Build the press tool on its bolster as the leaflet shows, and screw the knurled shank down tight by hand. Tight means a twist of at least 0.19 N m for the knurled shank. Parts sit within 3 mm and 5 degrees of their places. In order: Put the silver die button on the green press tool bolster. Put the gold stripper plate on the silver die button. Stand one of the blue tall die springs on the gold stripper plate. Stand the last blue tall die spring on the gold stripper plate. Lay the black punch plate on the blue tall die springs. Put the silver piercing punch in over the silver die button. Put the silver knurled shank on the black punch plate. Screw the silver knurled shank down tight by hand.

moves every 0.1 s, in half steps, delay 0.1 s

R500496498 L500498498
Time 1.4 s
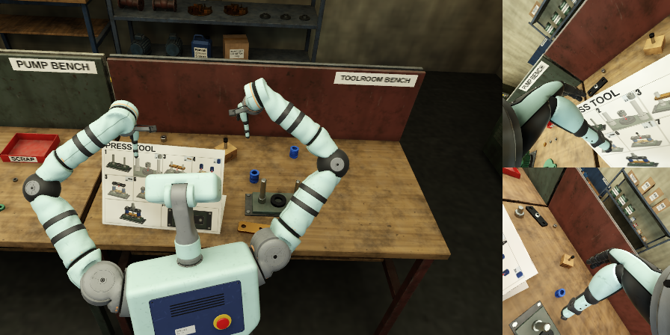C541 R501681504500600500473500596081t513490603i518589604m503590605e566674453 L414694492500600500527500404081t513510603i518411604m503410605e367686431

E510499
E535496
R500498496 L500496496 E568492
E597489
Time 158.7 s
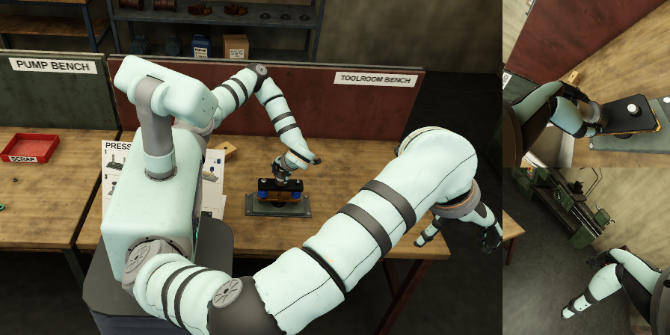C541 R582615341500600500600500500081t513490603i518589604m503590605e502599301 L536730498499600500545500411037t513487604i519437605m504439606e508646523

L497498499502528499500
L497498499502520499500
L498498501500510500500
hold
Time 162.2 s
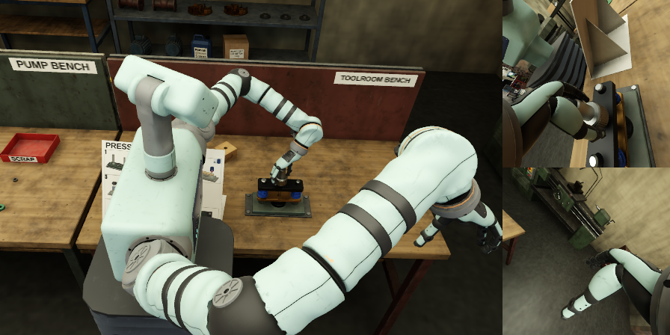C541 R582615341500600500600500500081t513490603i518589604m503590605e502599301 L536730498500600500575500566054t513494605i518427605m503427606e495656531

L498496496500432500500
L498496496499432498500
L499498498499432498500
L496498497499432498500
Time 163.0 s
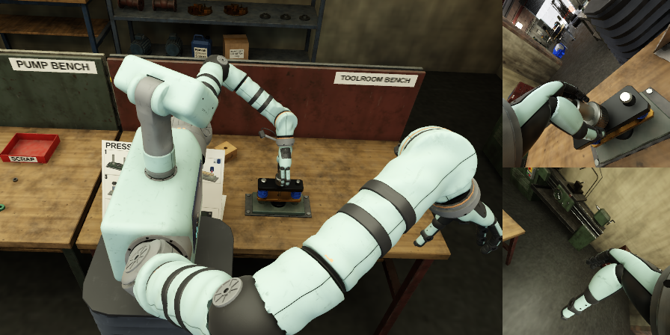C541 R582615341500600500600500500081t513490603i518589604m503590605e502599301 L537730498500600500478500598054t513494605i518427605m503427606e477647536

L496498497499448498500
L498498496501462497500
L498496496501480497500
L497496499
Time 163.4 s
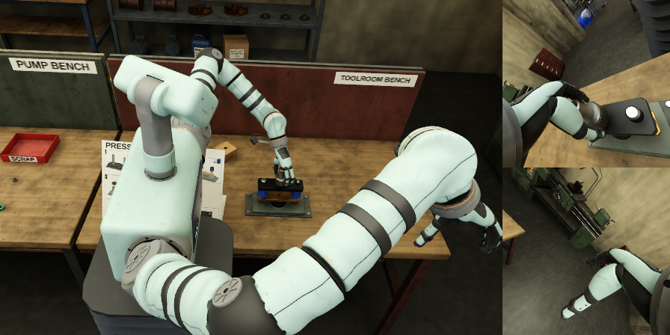C541 R582615341500600500600500500081t513490603i518589604m503590605e503599301 L537730497500600500445500584054t513494605i518427605m503427606e472641536

L497498499500500500500
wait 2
Lt500497500i500503500m500503500
Lt500495500i500505500m500505500
Lt500495500i500505500m500505500
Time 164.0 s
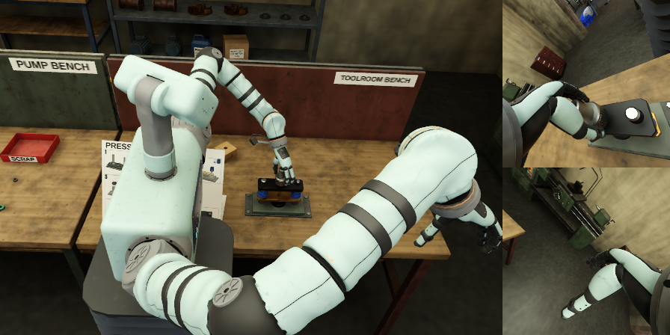C541 R582615341500600500600500500081t513490603i518589604m503590605e503599301 L537730498500600500444500583052t513493605i517429605m503428606e472641536

Lt500495500i500505500m500505500
Lt500496500i500505500m500505500
Lt500501500i500505500m500506500
Li500505500m500506500
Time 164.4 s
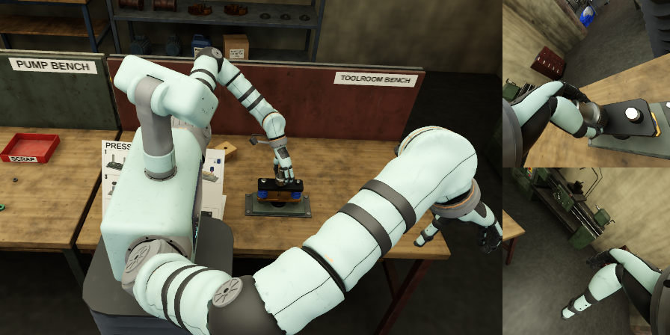C541 R582615341500600500600500500081t513490603i518589604m503590605e503599301 L537730498500600500444500583041t513489605i517435605m503435606e472641536

Lt499500500i500501500m500501500
Lt500490499i500505499m500503499
Lt501480497i500511498m500506498
Lt502474494i500515496m500508497
hold
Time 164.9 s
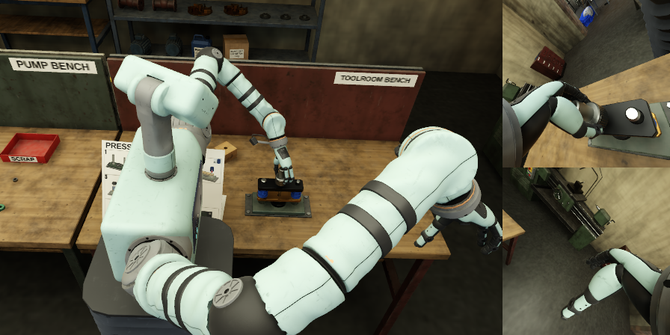C541 R582615341500600500600500500081t513490603i518589604m503590605e503599301 L537730497500600500444500583038t513488604i518437605m503437606e472641536

Lt502475494i499517496m501510497
L499496498500508500500t501475494
L498496496500516500500
L498496496500526500500
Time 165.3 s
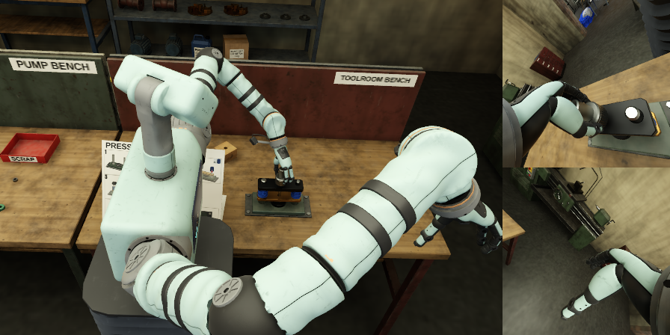C541 R582615341500600500600500500081t513490603i518589604m503590605e503599301 L537730498500600500446500584037t514487604i518437605m503438605e472641536

L497496499500534500500
L497496499500536500500
L498496496500536500500
L496496497500536500500e522516499
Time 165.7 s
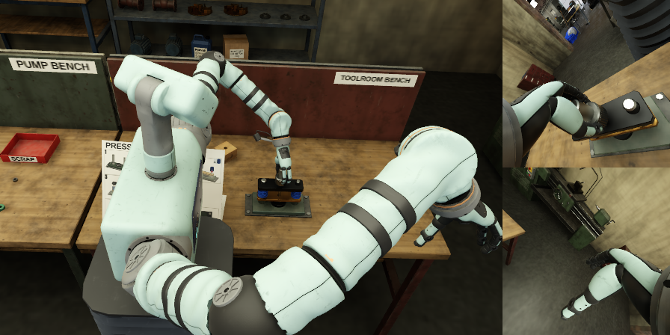C541 R582615341500600500600500500081t513490603i518589604m503590605e503599301 L537730498500600500468500595037t513487605i518438605m504438605e474644536

L496496497500536500500
L496496497500534500500
L497496499500536500500
L499496498502536499500
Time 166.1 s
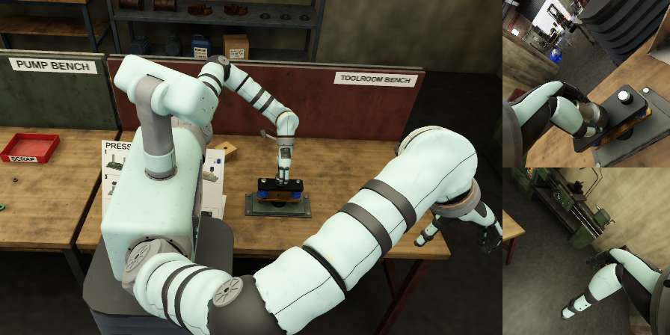C541 R582615341500600500600500500081t513490603i518589604m503590605e502599301 L536730497500600500494500600037t513487605i518438605m504438605e478648536

L498496496502536499500
L499496498500536500500
L499496498500536500500
L497496499500536500500
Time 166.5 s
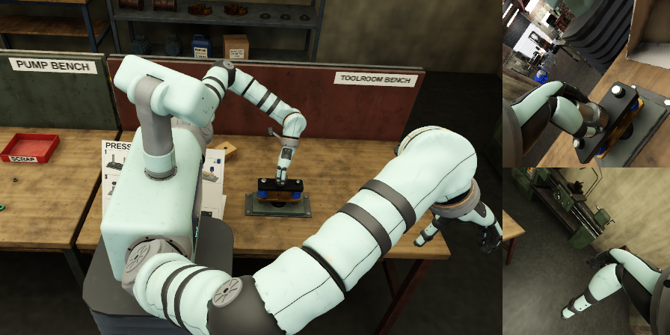C541 R582615341500600500600500500081t513490603i518589604m503590605e502599301 L536730498500600500523500597037t513487605i518438605m504438605e483652535

L496496497501536502500
L497496499503534501500
L499496498500534500500
L499496498500536500500
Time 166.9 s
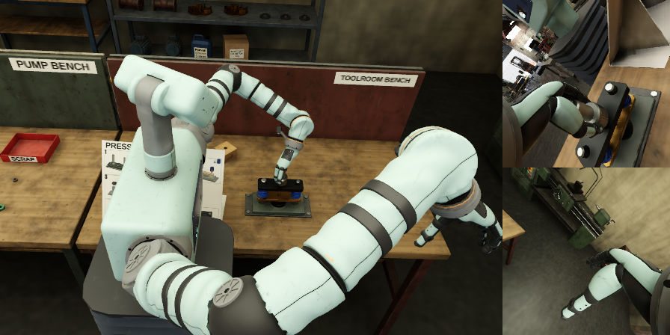C541 R582615341500600500600500500081t513490603i518589604m503590605e502599301 L536730498500600500548500588037t513487605i518438605m504438605e488654534

L497496499500536500500
L496496497500536500500
L496496497502536499500
L497496499502536499500
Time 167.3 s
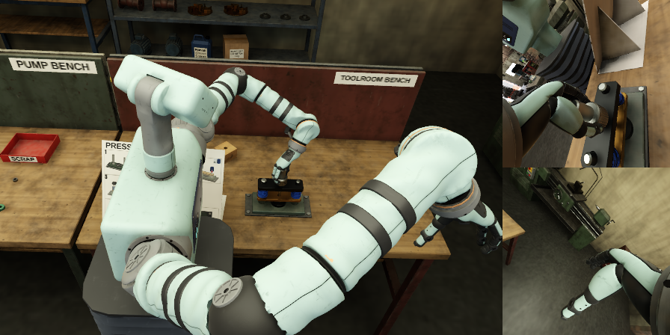C541 R582615341500600500600500500081t513490603i518589604m503590605e502599301 L536730498500600500571500571037t513488605i518438605m504438605e493656532

L497496499500536500500
L497496499500536500500
L499496498500536500500
L499496498500536500500
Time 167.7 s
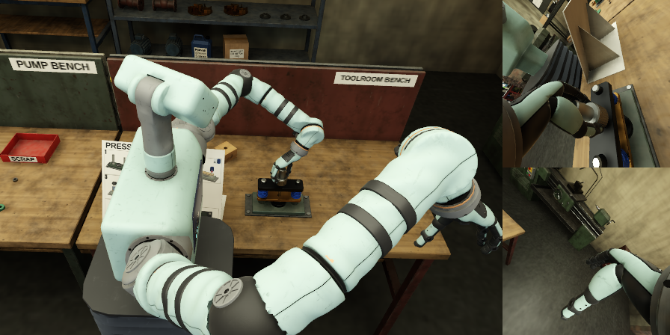C541 R582615341500600500600500500081t513490603i518589604m503590605e502599301 L536730498500600500588500548037t513487605i518438605m504438605e497656530

L496496497502536499500
L497496499502536499500
L499496498501536502500
L499496498501534502500
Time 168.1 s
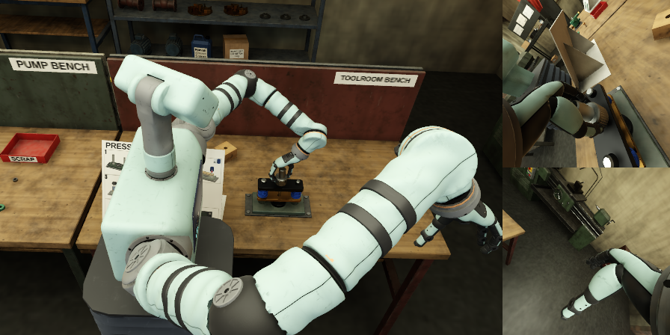C541 R582615341500600500600500500081t513490603i518589604m503590605e502599301 L536730498500600500598500522037t513487605i518438605m504438605e501655528

L497496499500534500500
L497496499500536500500
L496496497500536500500
L499496498500536500500
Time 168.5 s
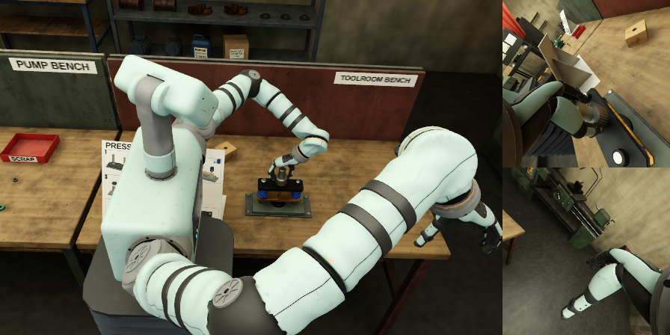C541 R582615341500600500600500500081t513490603i518589604m503590605e502599301 L536730498500600500600500495037t513488605i518438605m504438605e504654526

L499496498502536499500
L496496497502536499500
L496496497500536500500
L499496498500536500500
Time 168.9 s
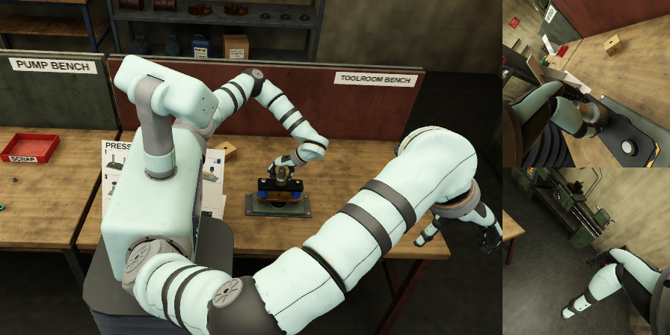C541 R582615341500600500600500500081t513490603i518589604m503590605e502599301 L536730498500600501595500467037t514488605i518438605m504438605e506652525

L499496498500536500500
L498496496500536500500
L498496496500536500500
L499494498500534500500
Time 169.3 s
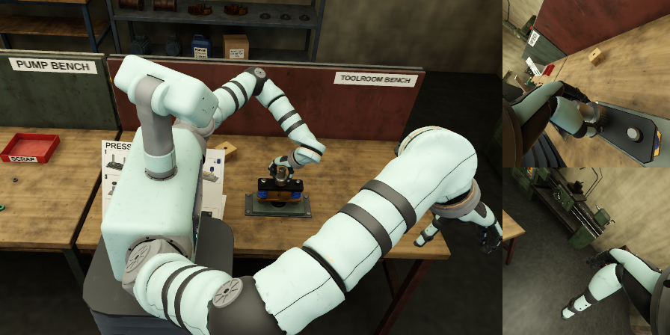C541 R582615341500600500600500500081t513490603i518589604m503590605e502599301 L536730498500600500582500442037t514488605i518438605m504438605e508650524

L499494498500534500500t499474494m500508498
L498494496500536500500
L498494496500536500500
L498494496500536500500
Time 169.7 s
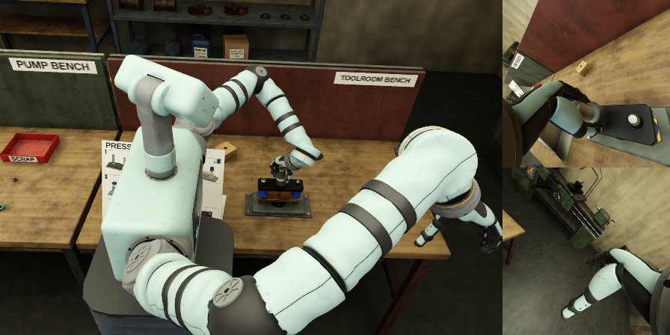C541 R582615341500600500600500500081t513490603i518589604m503590605e502599301 L537730498500600500563500422037t513487605i518438605m503438606e508648523

L498494496500536500500
L498494496500536500500
L496494497502536499500
L496494497502536499500
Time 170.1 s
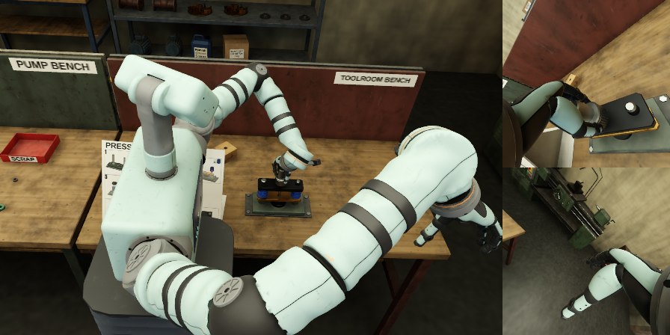C541 R582615341500600500600500500081t513490603i518589604m503590605e502599301 L537730498500600500539500408037t513487605i518438605m503438606e508646523

L498494496500534500500
L499494498500528500500
L497494499500520500500
hold
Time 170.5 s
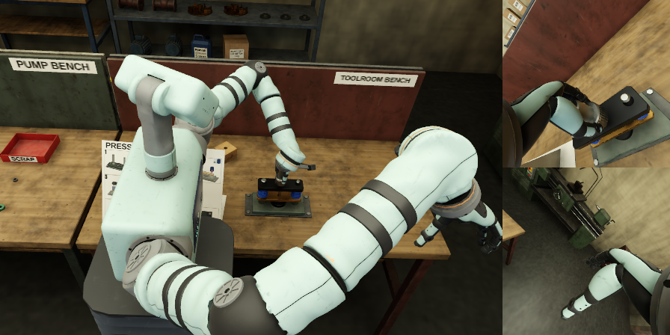C541 R582615341500600500600500500081t513490603i518589604m503590605e502599301 L537730498500600501514501401037t513487605i518438605m503438606e507644524

L497494499500502500500
hold
hold
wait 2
Lt500487498i500509498m500505499
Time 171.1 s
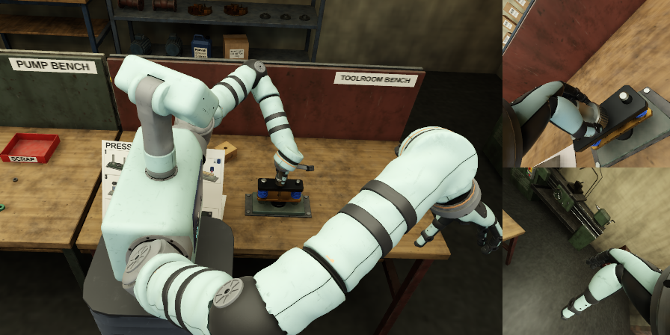C541 R582615341500600500600500500081t513490603i518589604m503590605e502599301 L537730498500600500510500401038t513488605i518437605m503438606e506644524

Lt500499500i500500501m500501500
Lt500501500i500499500m500499500
Lt500501500i500498500m500498500
Lt500501500m500498500
Lt500502500i500498500m500497500
Lt500507499i500493499m500492499
L499498498t500505500i500493500
